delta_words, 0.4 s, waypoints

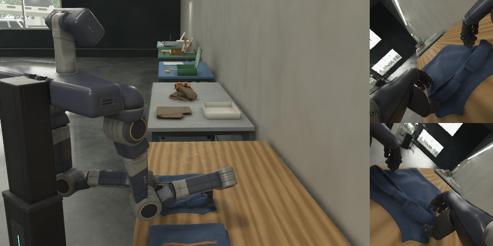R 91 719 1407, -7 94 32, -28 -33 90, 45, tips 15 17 124, 21 77 125, 4 77 125, -13 77 122, -28 80 110. L -105 720 1392, 3 94 33, -14 33 -93, 45, tips 15 -17 124, 21 -77 125, 4 -77 125, -13 -77 121, -28 -79 109. Base. Camera 1572, 0 28 96, 100 -1 0

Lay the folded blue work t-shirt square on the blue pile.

R right 1 up 40 near 2 tipnear 4 open 3t500498500i500502500m500502500r500502500l500501500 L left 1 up 41 near 3 tipnear 4 open 2t500502500i500499500m500499500r500498500l501498500 B500500500
